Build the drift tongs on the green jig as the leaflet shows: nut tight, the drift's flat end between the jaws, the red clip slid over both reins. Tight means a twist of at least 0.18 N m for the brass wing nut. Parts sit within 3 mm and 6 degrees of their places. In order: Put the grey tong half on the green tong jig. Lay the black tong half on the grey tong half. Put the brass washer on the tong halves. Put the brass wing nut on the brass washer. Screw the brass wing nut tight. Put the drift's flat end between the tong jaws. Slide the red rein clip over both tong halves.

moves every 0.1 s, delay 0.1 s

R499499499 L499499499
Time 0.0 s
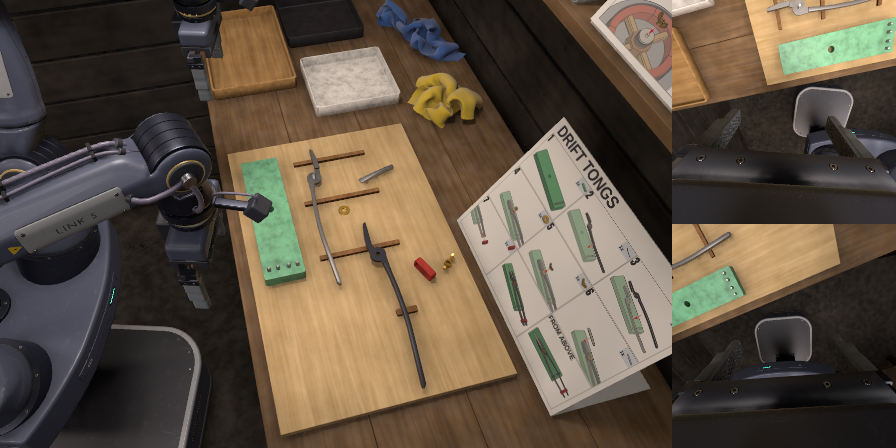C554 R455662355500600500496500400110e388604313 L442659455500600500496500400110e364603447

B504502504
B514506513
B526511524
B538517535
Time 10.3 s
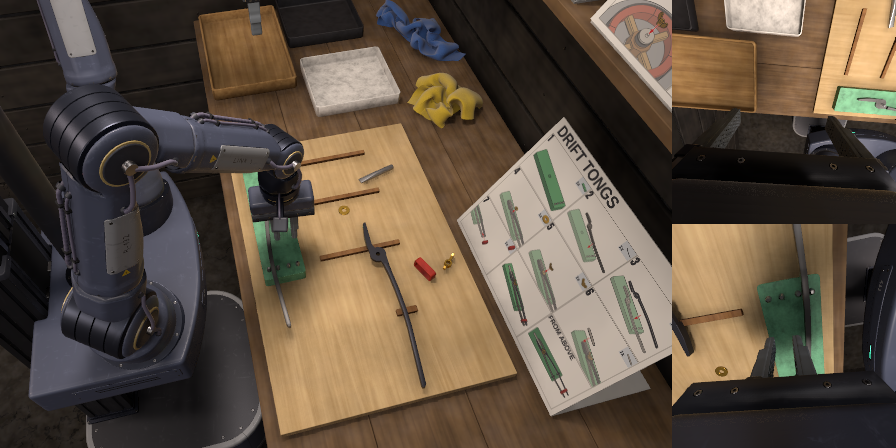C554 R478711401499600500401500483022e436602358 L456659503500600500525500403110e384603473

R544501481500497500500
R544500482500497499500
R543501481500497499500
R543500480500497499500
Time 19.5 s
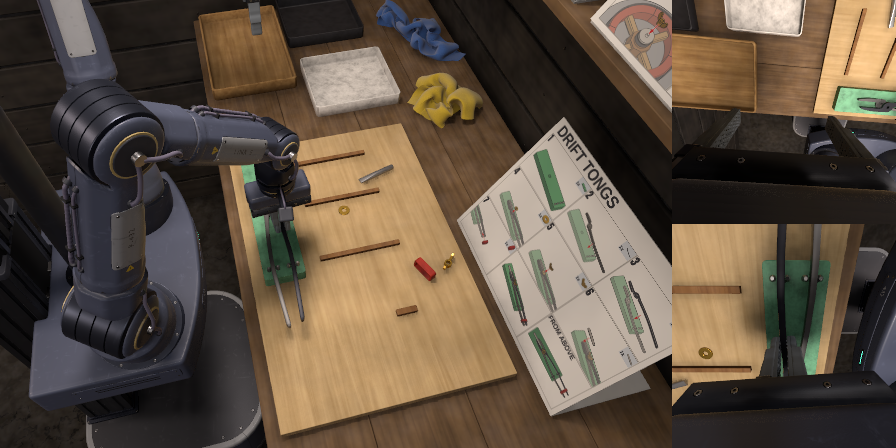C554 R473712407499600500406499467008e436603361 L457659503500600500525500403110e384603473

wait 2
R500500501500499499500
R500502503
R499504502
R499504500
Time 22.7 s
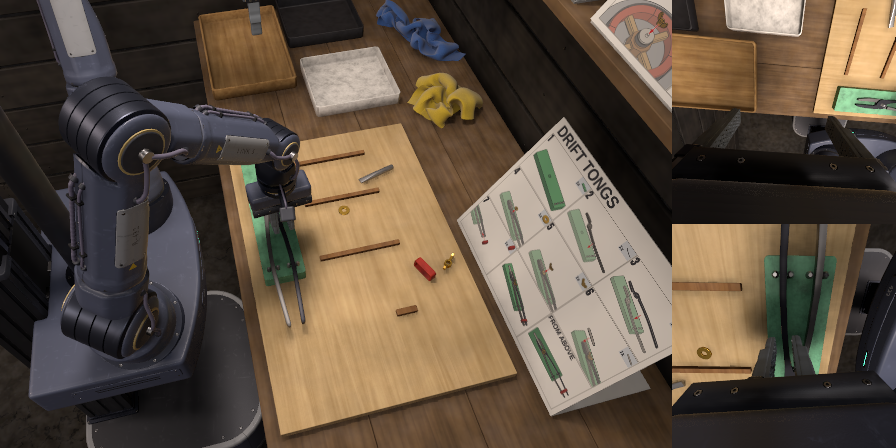C554 R474713409500600499406500465020e437603363 L456659502500600500525500403110e384603473

R541499524500489500500
R543502524501488500500
R542504524501488500500
R538506522500489500500
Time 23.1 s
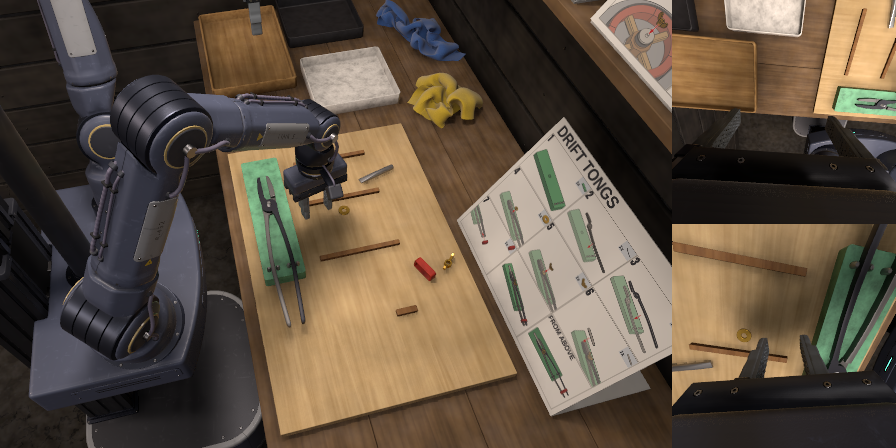C554 R492713420500600500414500449040e447609371 L457659503500600500525500403110e384603473

R527508517500492500500
R517507511501495500500
R508504505
hold
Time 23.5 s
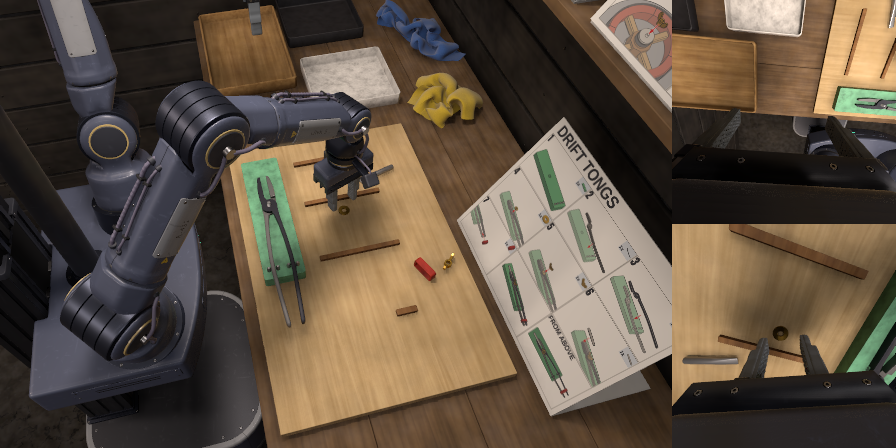C554 R503716427499600500420499440040e456617378 L456659503500600500525500403110e384603473

R500499499500500499500
hold
R499500499
R499504499
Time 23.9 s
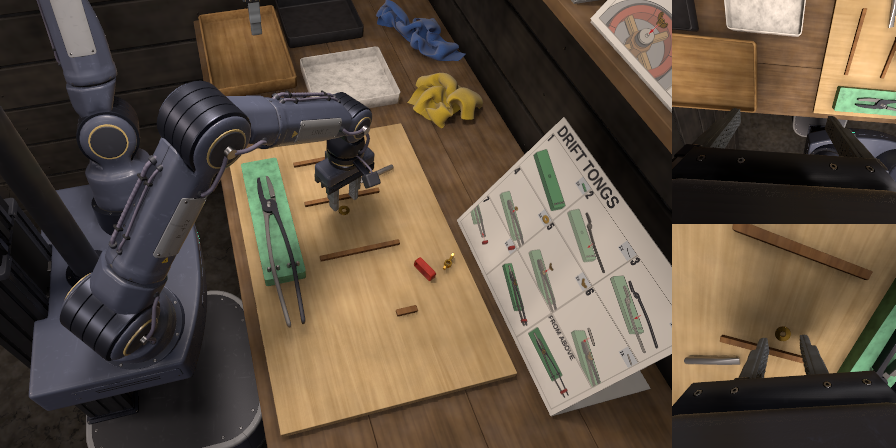C554 R504717427500600499420499440040e457617379 L456659503500600500525500403110e384603473

R500509500
R501513500
R501515500
R500512500
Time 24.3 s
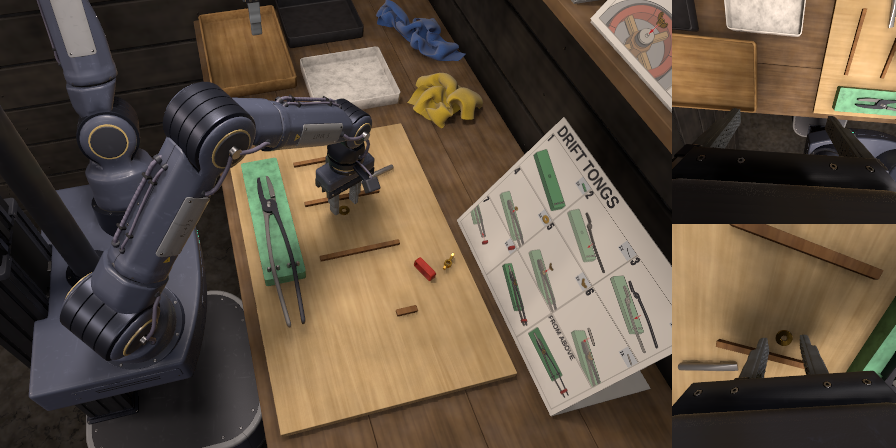C554 R504721427500600499420499440040e458619380 L456659503500600500525500403110e384603473

R499507500
R499503499
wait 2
R499501499500500500460
hold
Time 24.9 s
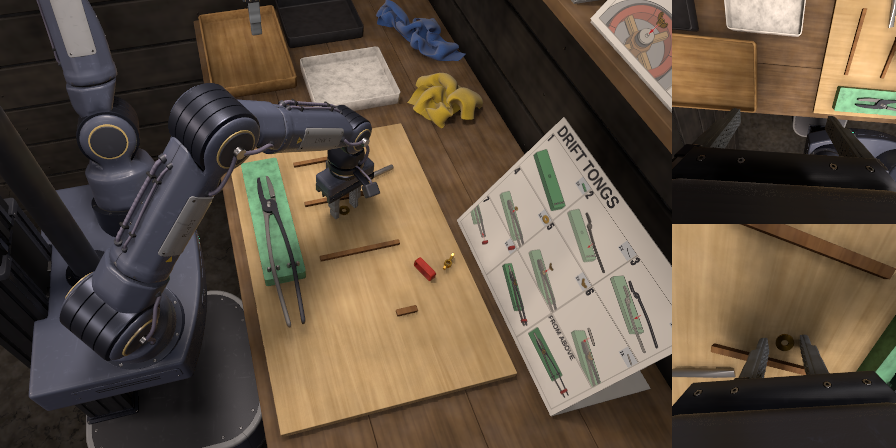C554 R504724428500600500420500440040e459620382 L456659503500600500525500403110e384603473

hold
hold
hold
hold
hold
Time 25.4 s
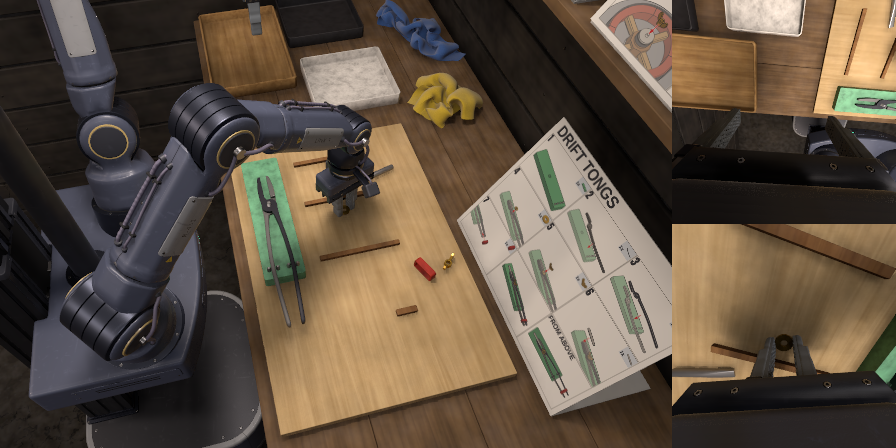C554 R504724428500600500420500440022e459620382 L456659503500600500525500403110e384603473

hold
R500496499
R499489499
R499483499
R499481498
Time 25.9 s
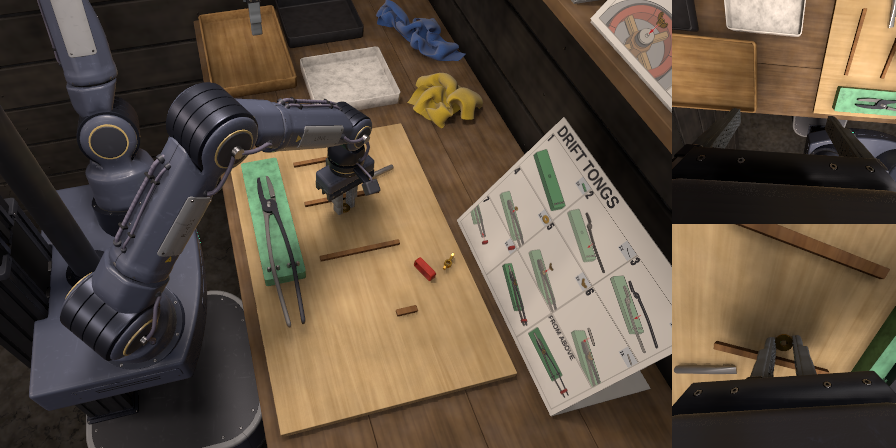C554 R504721428500600499420499440021e458620381 L457659503500600500525500403110e384603473

R499485498
hold
hold
hold
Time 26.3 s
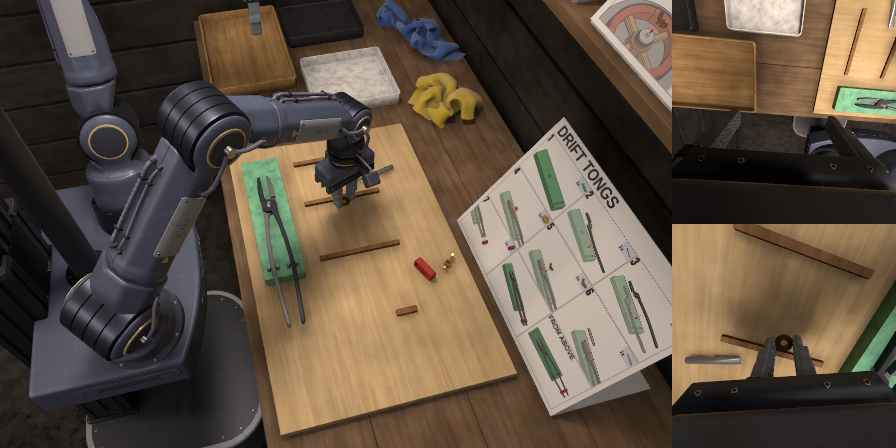C554 R504717427500600499420500440021e457618379 L456659503500600500525500403110e384603473

hold
R500499498
hold
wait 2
R496491498
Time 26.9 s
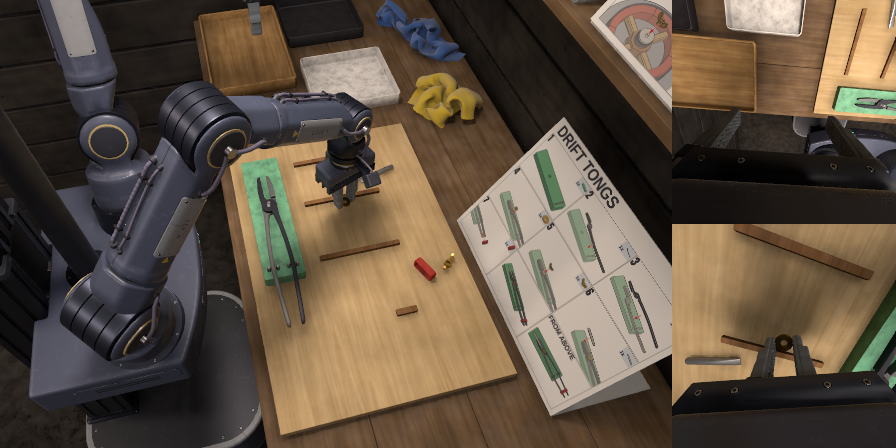C554 R504717427500600499420500440021e457618379 L456659503500600500525500403110e384603473

R490483498
R475481496
R461484494
R452491494
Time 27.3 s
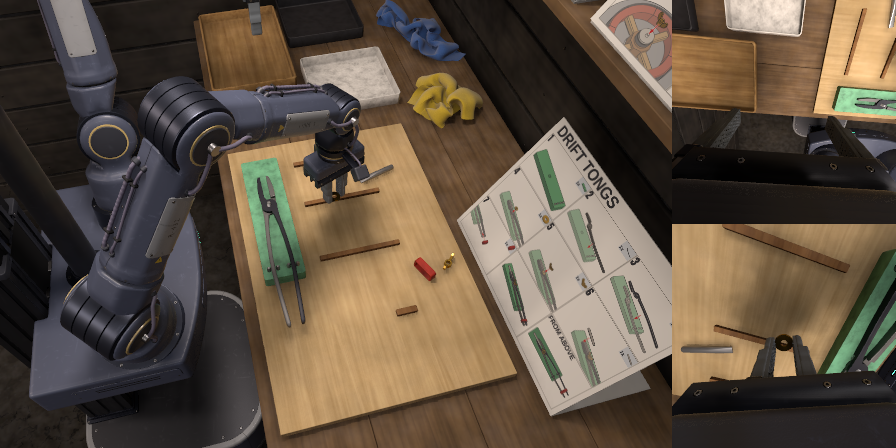C554 R496710426500600500420500440021e452614376 L456659503500600500525500403110e384603473

R448497494
R448500494
R451502494
R462505496
